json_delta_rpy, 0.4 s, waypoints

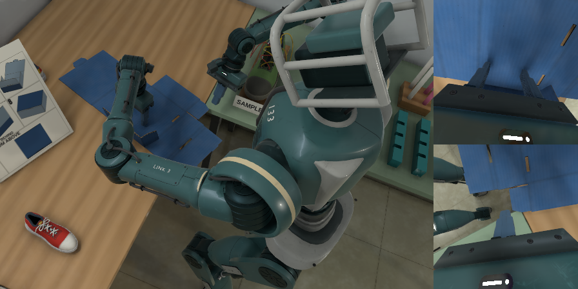R 363 -136 860, -1 37 -93, 100 1 0, 0. L 525 59 822, 0 0 -100, -100 1 0, 65. Base. Camera -32 585 1838, 25 -50 -83, -78 -61 13

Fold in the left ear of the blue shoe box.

{"right": {"position": {"x": -0.3, "y": -0.2, "z": -0.1}, "rotation": {"roll": -0.1, "pitch": 0.3, "yaw": 0.6}}, "left": {"position": {"x": 0.0, "y": 0.0, "z": -2.0}}, "base": {"forward": -0.7, "left": 0.0, "turn_left": 0.0}}
